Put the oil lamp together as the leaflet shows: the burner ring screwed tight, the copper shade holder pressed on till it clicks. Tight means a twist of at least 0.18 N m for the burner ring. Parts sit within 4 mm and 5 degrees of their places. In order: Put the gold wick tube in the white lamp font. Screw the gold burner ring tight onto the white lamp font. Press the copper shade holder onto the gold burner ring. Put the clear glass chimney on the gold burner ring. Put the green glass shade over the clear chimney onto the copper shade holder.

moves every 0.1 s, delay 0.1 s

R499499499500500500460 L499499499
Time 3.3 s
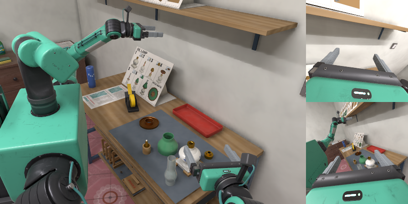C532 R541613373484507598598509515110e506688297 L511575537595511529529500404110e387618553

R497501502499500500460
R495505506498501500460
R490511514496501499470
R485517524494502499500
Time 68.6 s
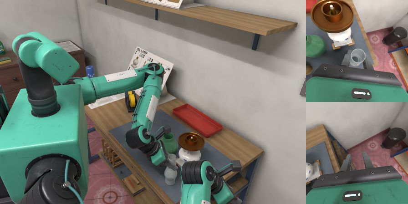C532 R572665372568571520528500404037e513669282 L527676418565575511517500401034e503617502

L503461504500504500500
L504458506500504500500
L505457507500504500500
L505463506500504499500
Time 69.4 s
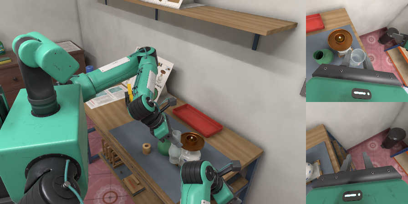C532 R572665373568571520528500404037e513669282 L530649421566575505508500400034e495600511

hold
hold
L500494502500501499500
L502487504500502499500
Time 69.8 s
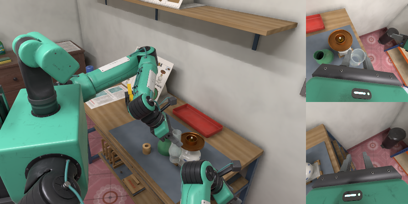C532 R572665372568571520528500404037e513669282 L530649421566575505508500400034e495600511

L505477508500504500500
L509470512499505500500
L515470519499506500500
L520475525500507500500
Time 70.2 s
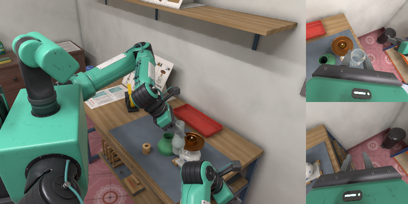C532 R572665372568571520528500404037e513669282 L534639425567574501501500400034e491597516

L525485530500507500500
L526494532500506499500
L522501529500504499500
L517503523500503500500
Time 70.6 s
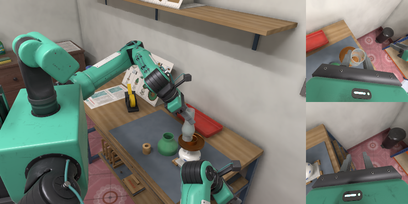C532 R572665373568571520528500404037e513669282 L545634438567574495492500400034e481599528

L511503514
L506501507
L501500502
L499499501
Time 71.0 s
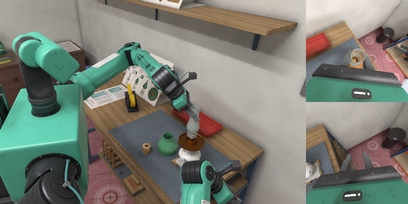C532 R572665373568571520528500404037e513669282 L550635443566575494490500400034e477602532

hold
hold
L499501500e500499500
L499503499
L499506499
